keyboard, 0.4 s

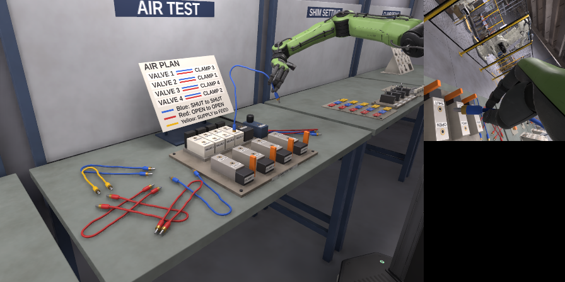R 253 261 1155, -41 81 -42, 13 -40 -91, 0, tips 18 37 125, 21 56 126, 6 33 91, -10 40 107. Base. Camera 1361, 0 39 92, 100 0 0

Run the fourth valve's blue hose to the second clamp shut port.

> a13 f2 s28 k5 e5 j9
